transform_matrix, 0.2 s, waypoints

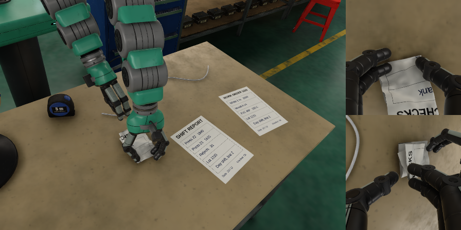R 695 -24 69, 61 5 -79, 78 -19 59, 12, tips 0 -15 146, 12 14 146, -12 14 147. L 824 -44 18, 20 -8 -98, -45 -89 -2, 33, tips 0 26 146, 12 -25 146, -12 -24 145. Camera 1099 -372 602, -39 60 -70, 74 66 14
right matrix: 0.120 0.783 0.611 0.695 0.980 -0.190 0.051 -0.024 0.156 0.592 -0.790 0.069; gripper: 0.012; thumb: 0.000 -0.015 0.146; index: 0.012 0.014 0.146; middle: -0.012 0.014 0.147
left matrix: 0.869 -0.453 0.199 0.824 -0.447 -0.891 -0.076 -0.044 0.212 -0.023 -0.977 0.018; gripper: 0.033; thumb: 0.000 0.026 0.146; index: 0.012 -0.025 0.146; middle: -0.012 -0.024 0.145

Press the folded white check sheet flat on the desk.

right matrix: 0.120 0.780 0.614 0.696 0.981 -0.188 0.048 -0.024 0.152 0.597 -0.788 0.068; gripper: 0.014; thumb: 0.000 -0.017 0.146; index: 0.012 0.016 0.146; middle: -0.012 0.016 0.147
left matrix: 0.870 -0.453 0.195 0.823 -0.446 -0.892 -0.080 -0.044 0.211 -0.017 -0.977 0.010; gripper: 0.036; thumb: 0.000 0.027 0.146; index: 0.012 -0.025 0.147; middle: -0.012 -0.028 0.148
